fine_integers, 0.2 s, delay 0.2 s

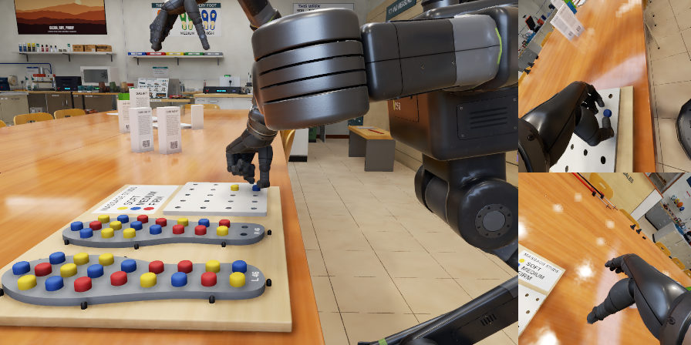R 582 -118 323, 0 0 -100, 100 0 0, 96, tips 15 -12 123, 21 106 124, 4 106 125, -13 107 122, -28 104 102. L 401 22 26, 0 0 -100, -54 84 0, 11, tips 17 -29 106, 18 -66 108, 6 -44 74, -10 -40 66, -22 -39 59. Camera 346 770 230, 6 -97 -22, -100 -6 1
58230,-11798,32294,-22203,-22214,37,9600,1493,-1194,12309,2112,10563,12425,394,10617,12531,-1256,10666,12163,-2816,10434,10224,40052,2167,2591,-8815,30143,38,1136,1697,-2854,10604,1754,-6597,10775,583,-4382,7373,-961,-3998,6614,-2166,-3881,5948

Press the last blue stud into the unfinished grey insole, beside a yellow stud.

58252,-11807,32269,-22208,-22217,27,9600,1493,-1193,12310,2113,10562,12425,393,10616,12531,-1256,10666,12164,-2816,10434,10224,40091,2120,1925,-8809,30140,32,1136,1691,-2849,10604,1711,-6483,10781,575,-4375,7316,-960,-3995,6538,-2153,-3874,5945
